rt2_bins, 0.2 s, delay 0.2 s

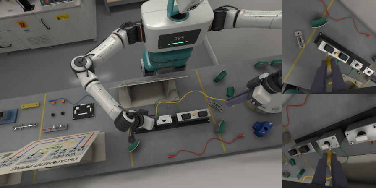R 478 -170 177, -16 52 -84, -56 -75 -35, 11. L 481 174 284, -1 -30 -95, 67 -71 22, 11. Base. Camera 624 -224 894, -38 -1 -93, 14 99 -6

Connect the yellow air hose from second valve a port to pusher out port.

0 115 138 111 140 131 153 254 111 107 110 123 124 103 255 128 128 128
